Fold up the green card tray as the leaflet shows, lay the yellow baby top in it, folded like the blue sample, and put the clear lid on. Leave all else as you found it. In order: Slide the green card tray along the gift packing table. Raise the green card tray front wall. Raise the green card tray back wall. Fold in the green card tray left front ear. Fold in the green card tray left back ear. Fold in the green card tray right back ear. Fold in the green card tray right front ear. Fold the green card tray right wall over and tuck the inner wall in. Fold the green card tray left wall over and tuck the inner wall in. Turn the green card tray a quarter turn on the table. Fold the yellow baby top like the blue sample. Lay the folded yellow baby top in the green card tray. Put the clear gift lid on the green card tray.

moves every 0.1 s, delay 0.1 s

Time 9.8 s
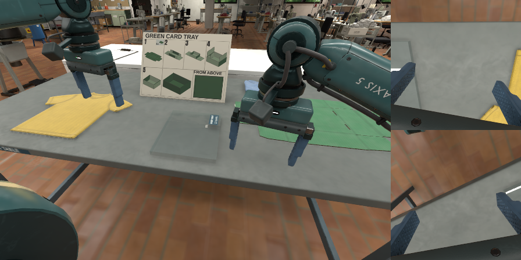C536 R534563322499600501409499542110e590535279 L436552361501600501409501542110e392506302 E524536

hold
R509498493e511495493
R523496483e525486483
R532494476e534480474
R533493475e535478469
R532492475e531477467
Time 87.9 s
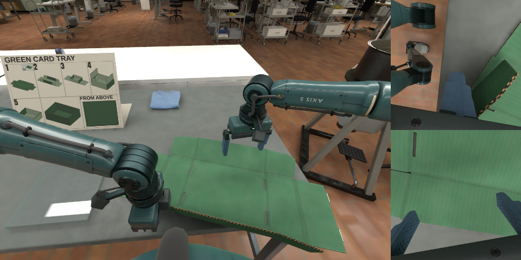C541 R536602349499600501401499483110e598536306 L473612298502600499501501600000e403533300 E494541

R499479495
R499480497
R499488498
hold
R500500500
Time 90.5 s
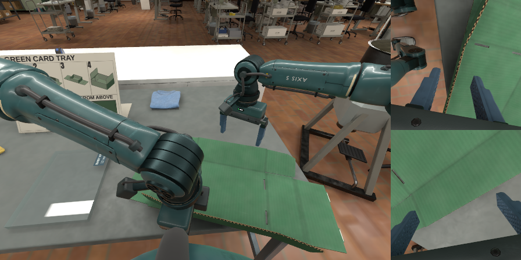C541 R535595357504600494421506561110e590532311 L495594296506598519523480595044e422520306 E494541

R499503508499518499500 L529503494
R499502508499518498500 L524507496501500499500
R498502508499518498500 L519512498
R498502508500518499500 L512520501
R498502507500518499500 L506525505
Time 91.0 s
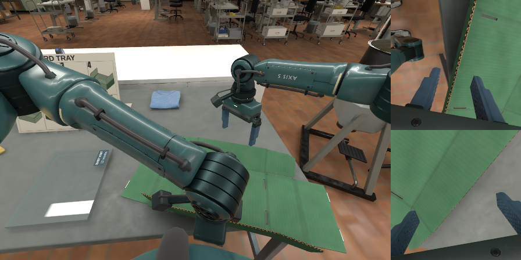C541 R535597361504600491447510584110e585533313 L508598294507597522524477594044e438522309 E494541

R498502507499518499500 L503528507e507514502
R498503507499518498500 L502527507
R499503508499518498500 L501522506
R499502508499517499500 L501516504
R499501506499514499500 L500509502
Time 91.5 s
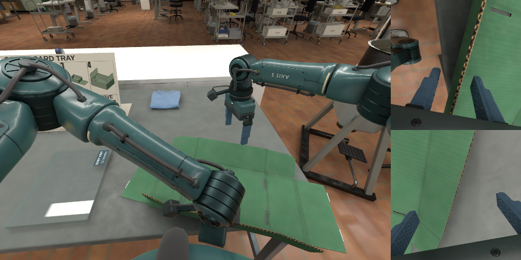C541 R535598365503599488479512597110e581534315 L509612297507597522524477594044e441530310 E494541

R499501504500510499500
R500501503500506500500 L500500500
hold
hold
hold
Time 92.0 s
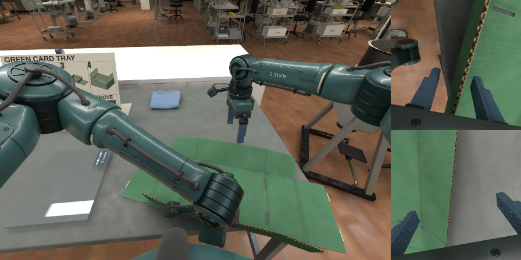C541 R534599366502599487492513599110e579535316 L509613298507597522524477594044e442531310 E494541

L500500500500500500460
L500500500500500500460
L500500500500500500460
hold
hold
hold
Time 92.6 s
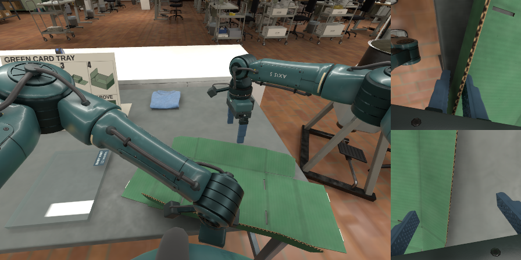C541 R534598366502599487492513599110e580535316 L509613298507597522524477594013e442531310 E494541

hold
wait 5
L500499501
L501498502500499500500
L502498504500497500500
L503499506500496500500
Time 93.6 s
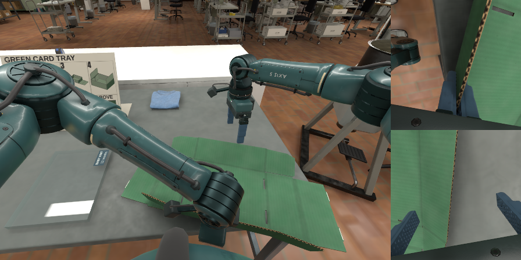C541 R534598366502599487492513599110e580535316 L509613298507597522523477595003e442531310 E494541

L504500507500495500500
L505500507500493500500
L506500508500493500500
L507500509501493500500
L506500511501492500500
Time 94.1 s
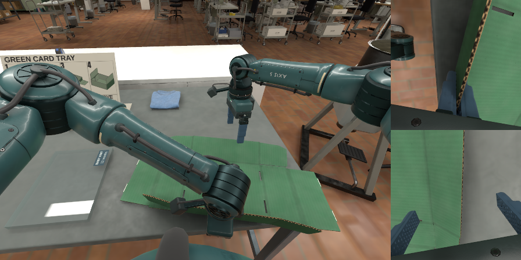C541 R534598366502599487492513599110e580535316 L512613301505597523513477596003e444532310 E494541

L505500511500492500500
L505500511500493500500
L505500511500493500500
L506500511500493500500
R499501502 L506501510500494500500
